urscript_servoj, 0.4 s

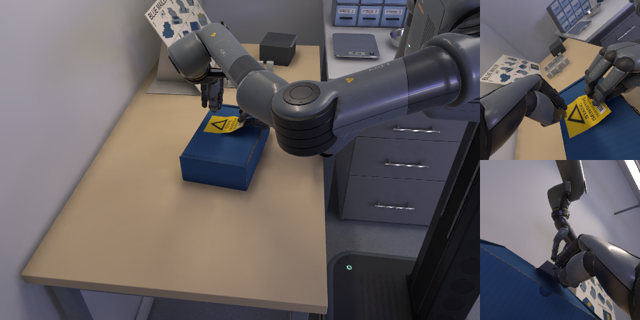R joints -2 17 -53 99 -93 -61 101, 499 -17 109, 86 -10 -50, 49 -7 87, 0, tips 17 41 122, 24 51 124, 6 52 124, -12 45 119. L joints 68 41 -64 90 102 -58 -39, 576 -27 137, -1 -5 -100, 2 100 -5, 0, tips 16 -40 123, 24 -51 125, 6 -50 124, -13 -52 121. Torso joints 678. Base. Camera 348 865 699, 14 -76 -63, -99 -16 -3
servoj([-0.0359, 0.2901, -0.9169, 1.7289, -1.6185, -1.0582, 1.7563]) # right
rq_move(255) # right
set_thumb([0.017, 0.041, 0.122]) # right
set_index([0.024, 0.051, 0.124]) # right
set_middle([0.006, 0.052, 0.124]) # right
set_ring([-0.012, 0.045, 0.119]) # right
servoj([1.1877, 0.7232, -1.1235, 1.5631, 1.7851, -1.0040, -0.6803]) # left
rq_move(255) # left
set_thumb([0.016, -0.040, 0.123]) # left
set_index([0.024, -0.051, 0.125]) # left
set_middle([0.006, -0.050, 0.124]) # left
set_ring([-0.013, -0.052, 0.121]) # left
set_torso([0.678])
set_base([0.000, 0.000, 0.0000])

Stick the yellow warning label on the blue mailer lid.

servoj([-0.0361, 0.2900, -0.9159, 1.7300, -1.6164, -1.0579, 1.7553]) # right
set_thumb([0.023, 0.067, 0.110]) # right
set_index([0.022, 0.033, 0.115]) # right
set_middle([0.006, 0.040, 0.117]) # right
set_ring([-0.012, 0.044, 0.118]) # right
servoj([1.1658, 0.7031, -1.1600, 1.5335, 1.7831, -0.9671, -0.7225]) # left
set_thumb([0.017, -0.043, 0.123]) # left
set_index([0.024, -0.049, 0.124]) # left
set_middle([0.006, -0.049, 0.124]) # left
set_base([0.000, 0.000, -0.0004])
